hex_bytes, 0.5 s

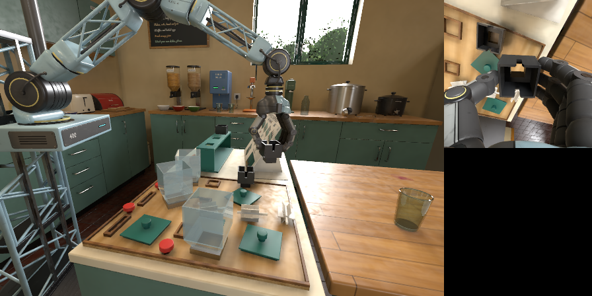R 183 193 718, 2 100 0, 99 -2 10, 60, tips 0 -42 175, 30 41 178, 0 41 178, -30 41 178. Base. Camera 394, 0 28 96, 100 -1 0

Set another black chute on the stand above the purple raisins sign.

D415F97347DF7FE3FDB41800800800800800800800800800800800800800800800
